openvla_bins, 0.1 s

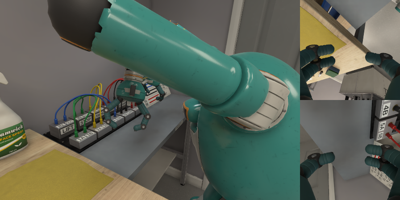R 11 -16 832, 3 73 68, -77 -42 48, 49, tips 0 -34 131, 12 32 132, -12 33 132. L -76 89 510, -16 99 -5, 96 17 21, 50, tips 0 34 131, 12 -33 132, -12 -33 132. Base. Camera 1262, 3 -94 -33

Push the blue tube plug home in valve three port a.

done
